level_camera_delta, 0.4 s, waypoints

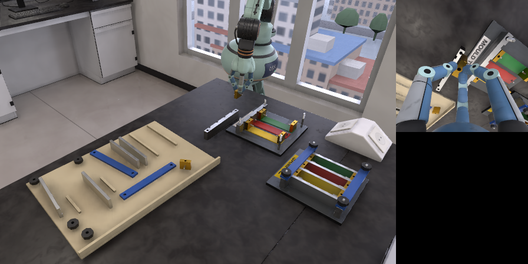R 173 588 1133, -4 100 6, 77 7 -63, 8, tips 0 -19 147, 7 6 145, -6 6 145. Base. Camera 733, 0 58 82, 100 0 0

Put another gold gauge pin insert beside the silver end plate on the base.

R499499500500500500492t500510495i495494496m506493495 B580499498
